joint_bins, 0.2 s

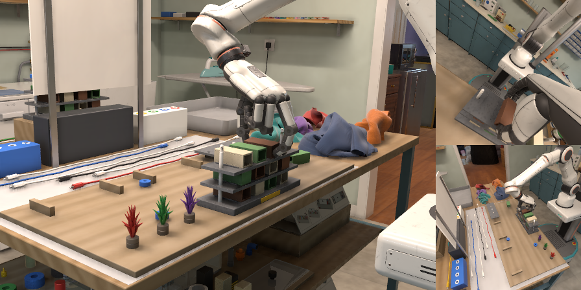R joints -4 28 87 -42 126 139, 517 23 976, 0 0 -100, -100 -1 0, 69, tips 21 23 176, 33 113 178, 9 113 178, -14 57 92, -30 56 83. Torso joints 499. Base. Camera -74 975 1233, 59 -78 -23, -79 -61 3

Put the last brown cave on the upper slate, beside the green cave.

128 128 128 128 128 128 96 128 132 127 128 125 127 128 126 127 128 128 126 129 129 127 128 128 128 128
